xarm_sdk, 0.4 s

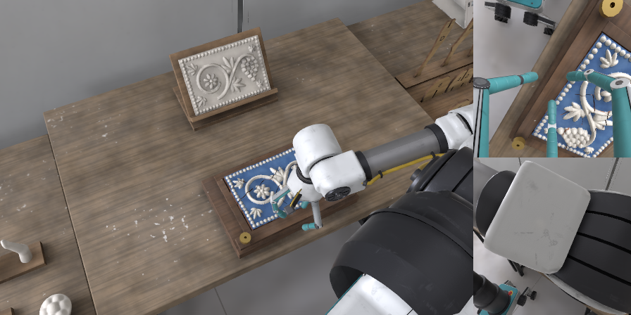R 264 -309 73, 0 0 -100, 96 -27 0, 53, tips 0 -33 199, 29 16 199, -28 16 199. Base. Camera 51 97 997, 40 -37 -84, -68 -73 0
arm.set_servo_cartesian([263.7, -309.4, 72.7, -179.7, 0.0, 74.6])
arm.set_gripper_position(257)
arm.move_thumb(0.0, -32.9, 199.2)
arm.move_index(28.6, 16.5, 199.2)
arm.move_middle(-28.3, 16.2, 199.2)
base.move(0.0, 0.0, 0.0)

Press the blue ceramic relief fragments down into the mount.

arm.set_servo_cartesian([263.1, -307.6, 66.0, -179.8, -0.1, 73.8])
arm.set_gripper_position(261)
arm.move_thumb(0.0, -33.1, 199.3)
arm.move_index(29.1, 16.4, 199.0)
arm.move_middle(-29.3, 16.3, 198.8)
base.move(0.1, 0.0, 0.0)
